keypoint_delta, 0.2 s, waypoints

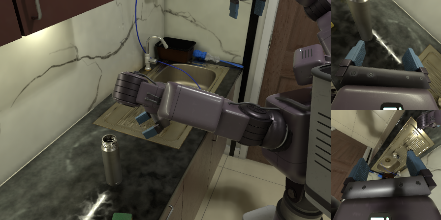R 294 300 1090, 0 100 0, -94 0 -35, 94. L -86 730 972, -86 41 -30, -34 -1 94, 94. Camera 893, 0 55 83, 100 -1 0

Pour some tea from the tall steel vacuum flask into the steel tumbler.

R500500500 L480493463498500475519498483
